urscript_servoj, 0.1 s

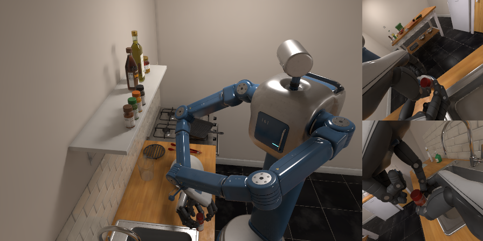R joints 34 51 -75 102 -2 4 123, 609 -45 174, -11 90 -42, 99 14 3, 36, tips 19 37 176, 33 93 177, 9 95 178, -14 61 80, -31 59 72. L joints 83 1 -110 76 102 -106 -155, 607 -39 229, -1 5 -100, 61 -79 -4, 54, tips 22 -29 177, 33 -104 178, 9 -104 178, -14 -57 92, -31 -56 82. Torso joints 706. Camera 1164 522 1353, -51 -66 -56, -79 61 0
servoj([0.5938, 0.8884, -1.3094, 1.7841, -0.0432, 0.0715, 2.1457]) # right
rq_move(188) # right
set_thumb([0.019, 0.037, 0.176]) # right
set_index([0.033, 0.093, 0.177]) # right
set_middle([0.009, 0.095, 0.178]) # right
set_ring([-0.014, 0.061, 0.080]) # right
set_little([-0.031, 0.059, 0.072]) # right
servoj([1.4491, 0.0096, -1.9115, 1.3219, 1.7877, -1.8494, -2.7126]) # left
rq_move(155) # left
set_thumb([0.022, -0.029, 0.177]) # left
set_index([0.033, -0.104, 0.178]) # left
set_middle([0.009, -0.104, 0.178]) # left
set_ring([-0.014, -0.057, 0.092]) # left
set_little([-0.031, -0.056, 0.082]) # left
set_torso([0.706])

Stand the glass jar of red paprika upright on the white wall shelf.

servoj([0.5944, 0.8893, -1.3096, 1.7868, -0.0432, 0.0694, 2.1460]) # right
rq_move(216) # right
set_thumb([0.023, 0.067, 0.167]) # right
set_index([0.031, 0.078, 0.174]) # right
set_middle([0.009, 0.080, 0.172]) # right
set_ring([-0.015, 0.061, 0.080]) # right
set_little([-0.030, 0.059, 0.073]) # right
servoj([1.4891, 0.0420, -1.8896, 1.3722, 1.8375, -1.8556, -2.6597]) # left
rq_move(132) # left
set_thumb([0.022, -0.023, 0.177]) # left
set_index([0.033, -0.109, 0.178]) # left
set_middle([0.009, -0.110, 0.178]) # left
set_ring([-0.014, -0.057, 0.094]) # left
set_little([-0.030, -0.056, 0.083]) # left
